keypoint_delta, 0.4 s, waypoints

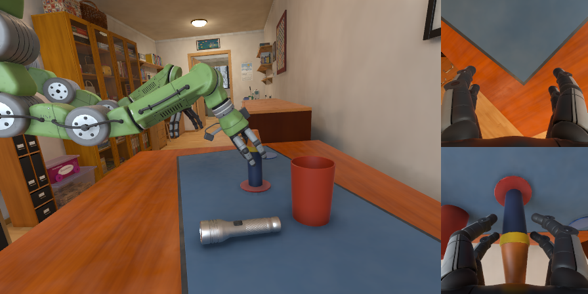R 85 189 620, 49 87 9, -17 0 99, 57, tips 19 -36 147, 18 37 147, -18 37 146, -18 -37 147. L -165 162 986, 15 99 -2, -65 8 -76, 126, tips 18 74 147, 18 -74 147, -18 -74 147, -18 74 147. Camera 293, -2 25 97, 100 7 0

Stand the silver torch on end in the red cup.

R473481495503501478494502519t499489500i500510500m500510500r500490500 L500500500500500500500500500
